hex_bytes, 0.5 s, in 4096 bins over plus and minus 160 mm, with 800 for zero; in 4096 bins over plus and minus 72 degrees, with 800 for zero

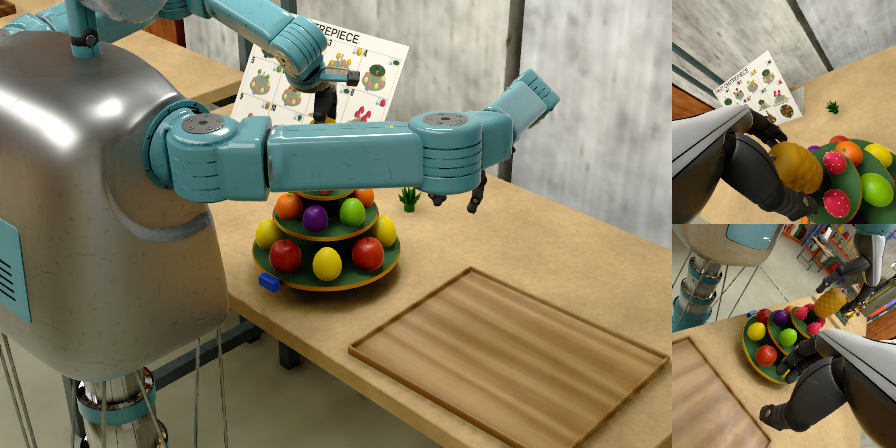R 178 815 1453, 0 100 0, -85 0 52, 42, tips 15 18 124, 21 75 126, 4 75 125. L -35 758 1598, 1 100 0, -16 0 -99, 76, tips 15 -1 125, 21 -92 126, 4 -92 125. Base. Camera 1897, -1 51 86, 100 2 0

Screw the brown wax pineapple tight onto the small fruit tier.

8008008008008008008F68008008008008008008008008007F88078017FC7F96EA36A8007EE7FD80080E800800814800800800800
